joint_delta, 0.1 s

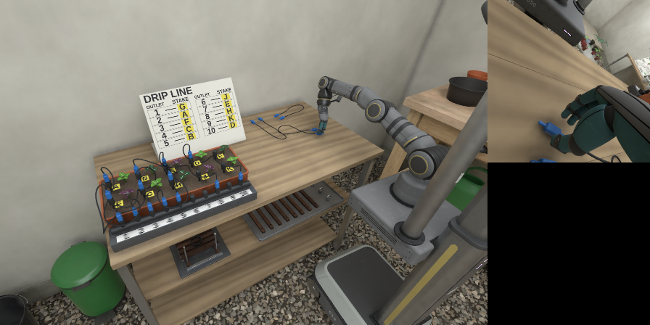R joints 5 69 19 29 5 107 -142, 552 51 866, 11 1 -99, -83 55 -8, 26, tips 13 20 105, 18 59 105, 3 58 105. Torso joints 478. Base. Camera -303 855 1544, 71 -32 -63, -41 -91 0

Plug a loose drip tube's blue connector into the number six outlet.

R499503499496499499499501t500500500m500500500 B500500500
